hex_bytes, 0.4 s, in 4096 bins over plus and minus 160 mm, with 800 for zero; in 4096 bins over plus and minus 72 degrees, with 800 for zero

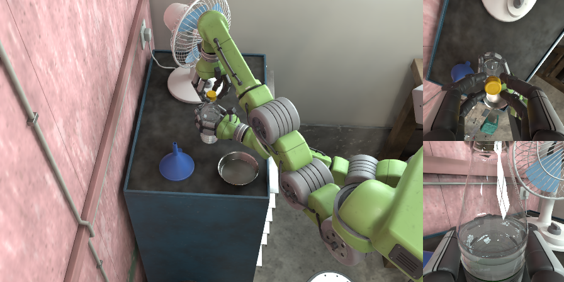R -37 1112 1005, -85 0 52, 52 0 85, 0, tips 19 -7 143, 18 3 141, -18 5 141, -18 -5 141. L 6 996 980, 0 100 0, 92 0 39, 22, tips 18 18 147, 18 -20 147, -18 -20 147, -18 20 147. Camera 1215, 0 78 62, 100 -1 0

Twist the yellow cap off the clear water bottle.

800800800800800800FFF800800800800800800800800800800800800800800800800800800F7A8007D87E780084A7E88008497EC8007BB7EA
